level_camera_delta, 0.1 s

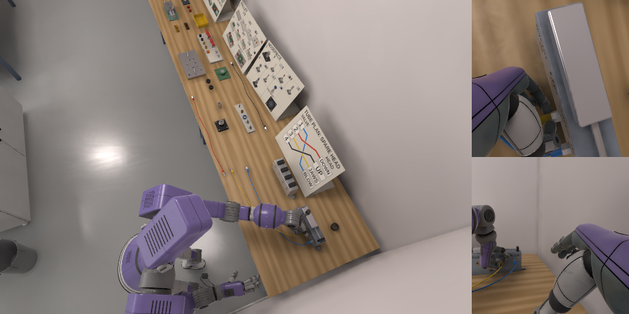R 77 1381 97, 57 63 53, 81 -55 -22, 96, tips 15 -12 123, 21 106 124, 4 106 125, -13 107 122. L 393 1471 299, 63 57 -52, 25 -79 -56, 1, tips 17 -35 106, 19 -57 108, 7 -45 63, -10 -43 56. Base. Camera 1514, 2 89 45, 100 -2 0

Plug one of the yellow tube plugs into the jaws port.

R501501500500500500500t500500500i500500500m500500500r500500500 L506495503500500499499t503490495i502511494m500500500r500500500
